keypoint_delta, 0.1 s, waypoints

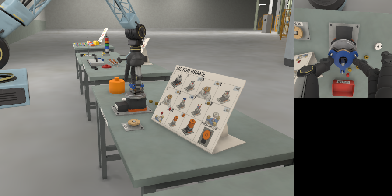R -60 325 1378, 0 100 0, -30 0 95, 51, tips 0 -38 176, 30 115 165, 0 36 178, -30 109 169. Base. Camera 472, 0 28 96, 100 0 0

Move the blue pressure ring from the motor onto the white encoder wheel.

R499457499495500514505499486t500519495i500487508m500471491r500499500 B500500500
